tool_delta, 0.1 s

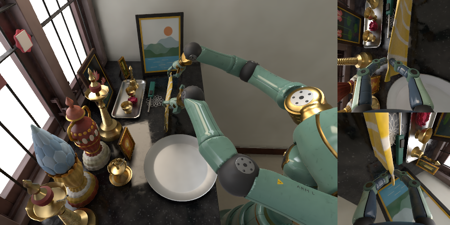R 4 513 724, -48 83 28, -86 -51 3, 0, tips 0 -7 98, 0 4 98. L -4 511 519, -41 75 52, 87 50 -4, 0, tips 0 -2 95, 0 -14 96. Camera 644, -1 72 69, 100 1 0

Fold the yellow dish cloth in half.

R500500500t500508497i500489495 L500500500500500500499t500498499i500504499
